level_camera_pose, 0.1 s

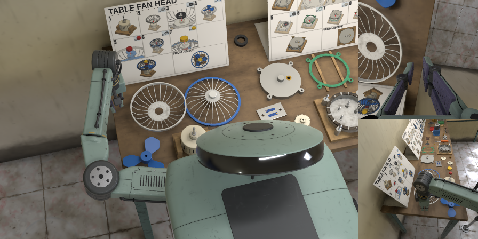R -240 1392 827, 0 100 0, -94 0 -35, 18. Base. Camera 1488, -1 88 48, 100 2 0
R440848457500600500406500465018 B500500500

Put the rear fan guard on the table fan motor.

hold
